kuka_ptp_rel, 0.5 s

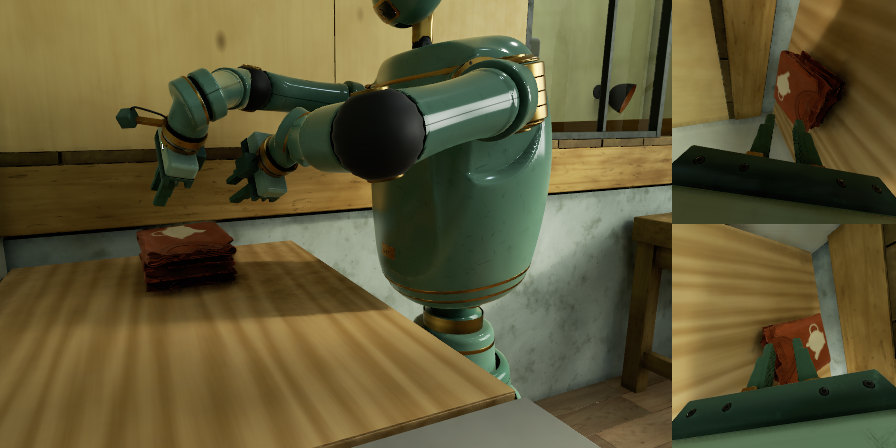R joints 108 -5 -102 69 126 -143 -67, 575 -51 1005, 33 -60 -73, 7 -75 65, 26. L joints 89 34 -91 130 44 -50 149, 442 -59 1003, 43 -78 -46, -6 48 -87, 26. Torso joints 278. Base. Camera 550 840 1111, -32 -93 -19, -95 32 -1

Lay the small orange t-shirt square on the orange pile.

R: PTP_REL {A1 2.12, A2 1.27, A3 1.53, A4 1.02, A5 1.86, A6 0.21, A7 -0.49}
L: PTP_REL {A1 4.91, A2 -0.81, A3 0.25, A4 0.28, A5 7.14, A6 -2.57, A7 -0.33}
